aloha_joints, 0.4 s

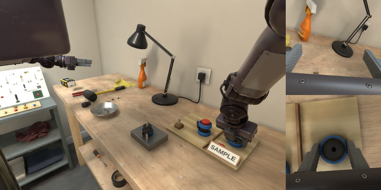R joints 60 57 -102 79 -22 -20 -71, 563 -370 31, 49 -5 -87, -10 -99 0, 48. L joints -41 21 45 111 -52 24 -137, 393 396 244, 89 -42 -16, -35 -88 32, 110. Torso joints 930. Base. Camera -2 -462 415, 64 67 -39, 72 -70 -2
[-0.708, 0.364, 0.793, 1.929, -0.901, 0.420, -2.390, 1.00, 1.054, 1.002, -1.774, 1.386, -0.392, -0.357, -1.237, 0.43, 0.930, 0.000, 0.000, 0.000]

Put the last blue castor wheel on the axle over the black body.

[-0.709, 0.363, 0.793, 1.929, -0.901, 0.421, -2.390, 1.00, 1.086, 1.049, -1.758, 1.466, -0.439, -0.380, -1.232, 0.35, 0.930, 0.000, 0.000, 0.000]
